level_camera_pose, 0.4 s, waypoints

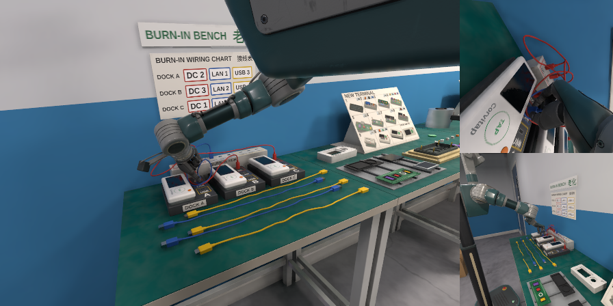R -132 293 654, 40 89 22, -41 -4 91, 0, tips 13 36 124, 16 58 125, 7 45 65, -10 42 58, -22 41 52. Base. Camera 345, -2 31 95, 100 7 0
R467573414540589522459496591000t500500500i500500500m500500500r500500500l500500500 B500500500

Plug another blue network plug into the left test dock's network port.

R465567412540589521459496591011t502492501i499507500m500499508r500499508l500498507
